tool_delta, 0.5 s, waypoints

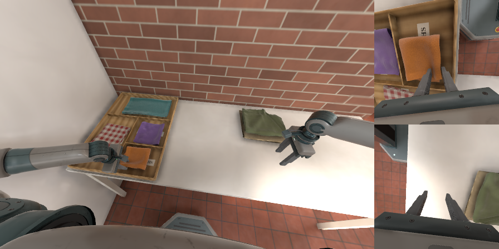R 465 616 305, 0 100 0, 14 0 99, 60. L -352 737 319, 1 98 21, -3 21 -98, 32. Base. Head 8 50. Camera 1577, 0 77 64, 100 0 0

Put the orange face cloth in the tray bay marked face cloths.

R500500500 L501505465482500500500 B500500500
